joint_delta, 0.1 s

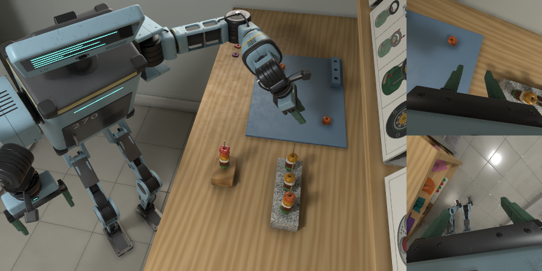R joints 3 133 39 113 127 -81 43, 431 -291 243, 0 0 -100, 0 -100 0, 110. L joints 121 75 -87 105 -121 85 74, 548 525 136, 41 40 -82, 70 -72 0, 48. Torso joints 382. Base. Camera 1048 -246 1055, -53 38 -76, 62 78 -4

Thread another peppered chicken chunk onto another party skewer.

L477515506425495459460500 B500500500
